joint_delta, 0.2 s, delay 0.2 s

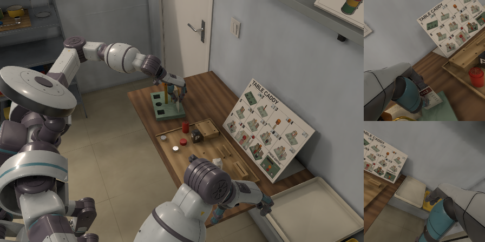R joints 113 75 -39 105 80 -95 24, 675 -497 337, 0 0 -100, 100 0 0, 119, tips 21 -14 152, 30 130 154, 6 130 155. L joints 134 74 -96 118 63 -63 50, 732 360 100, 5 0 -100, -100 2 -5, 0, tips 21 -48 153, 34 -66 154, 8 -68 154. Torso joints 281. Camera 386 -908 1122, 21 71 -67, 96 -28 0

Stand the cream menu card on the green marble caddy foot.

Rt500500500m500500500 L492500498501491507505500t501487496i498507497m500504498
